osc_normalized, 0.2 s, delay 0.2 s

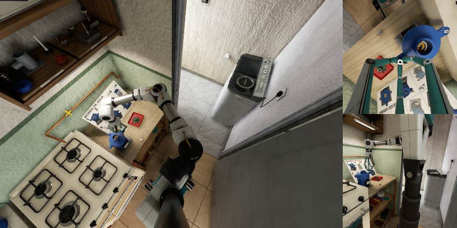R 568 -99 972, 0 0 -100, 83 56 0, 11, tips 0 -11 199, 10 6 199, -12 7 199. Base. Camera 18 -57 1982, 28 -36 -89, -78 -62 0

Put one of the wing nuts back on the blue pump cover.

[0.001, -0.001, -0.015, 0.000, 0.000, 0.000, 1.00, 0.000, 0.000, 0.000, 0.000, 0.000, 0.000, 0.000, 0.000, 0.000, 0.000, 0.000, 0.000]
